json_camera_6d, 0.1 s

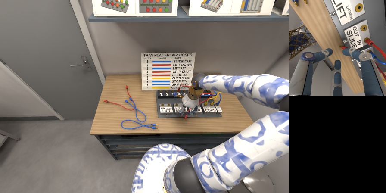R 252 92 728, -1 64 77, 82 -43 37, 30, tips 0 -23 147, 20 11 147, -20 11 146. Base. Head 0 50. Camera 735, 0 -64 -77
{"arm": {"position": [0.252, 0.092, 0.728], "rotation": [-0.566, -0.635, 0.526, 0.825, -0.430, 0.368], "gripper": 0.030, "thumb": [0.000, -0.023, 0.147], "index": [0.020, 0.011, 0.147], "middle": [-0.020, 0.011, 0.146]}, "base": [0.000, 0.000, 0.000], "head": [0.000, 0.873]}

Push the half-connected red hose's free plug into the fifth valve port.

{"arm": {"position": [0.288, 0.099, 0.737], "rotation": [-0.710, -0.541, 0.451, 0.704, -0.543, 0.458], "gripper": 0.030, "thumb": [0.000, -0.023, 0.147], "index": [0.020, 0.012, 0.146], "middle": [-0.019, 0.011, 0.146]}, "base": [0.000, 0.000, 0.000], "head": [0.000, 0.873]}
